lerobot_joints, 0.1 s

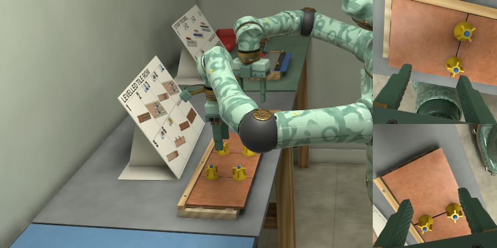R joints 116 42 -90 105 -118 118 126, 500 -183 172, 0 0 -100, -98 22 0, 60. L joints 105 30 -76 94 142 -133 -68, 530 133 171, -1 0 -100, -2 -100 0, 60. Torso joints 229. Base. Camera 198 1488 799, 28 -88 -38, -96 -26 -10
{"right_j1.pos": 116.4, "right_j2.pos": 41.6, "right_j3.pos": -90.1, "right_j4.pos": 104.6, "right_j5.pos": -117.8, "right_j6.pos": 118.0, "right_j7.pos": 126.4, "right_grip.pos": 54, "left_j1.pos": 105.1, "left_j2.pos": 29.7, "left_j3.pos": -75.9, "left_j4.pos": 93.8, "left_j5.pos": 142.1, "left_j6.pos": -132.9, "left_j7.pos": -67.6, "left_grip.pos": 54, "t1.pos": 228.6, "forward.pos": 0.0, "left.pos": 0.0, "turn_left.pos": 0.0}

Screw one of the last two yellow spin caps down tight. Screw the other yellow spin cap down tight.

{"done": true}
